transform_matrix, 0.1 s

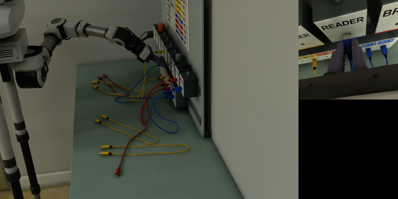R 806 104 193, 76 -1 -65, -1 -100 0, 14. Base. Camera 531 -1659 871, 10 90 -43, 99 -14 -6
matrix: 0.646 -0.007 0.764 0.806 -0.003 -1.000 -0.006 0.104 0.764 0.001 -0.646 0.193; gripper: 0.014
base: 0.000 0.000 0.000

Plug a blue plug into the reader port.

matrix: 0.645 -0.006 0.764 0.813 -0.003 -1.000 -0.006 0.104 0.764 0.001 -0.645 0.193; gripper: 0.000
